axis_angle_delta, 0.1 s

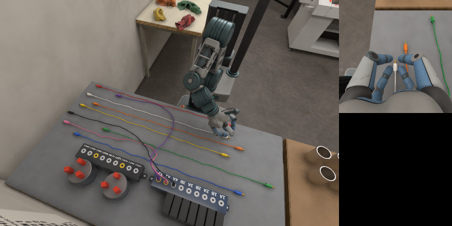R 444 236 71, -6 66 -75, 75 -46 -47, 26, tips 0 -23 158, 22 0 158, 0 23 157, -22 0 157. Base. Camera 929 117 806, -52 -22 -83, -42 91 2

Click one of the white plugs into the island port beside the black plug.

position: -0.1 0.0 -2.0; rotation: 0.83 0.56 0.00 0.5; gripper: 2.6; ring: 0.0 0.0 0.0
base: 0.0 0.0 0.0
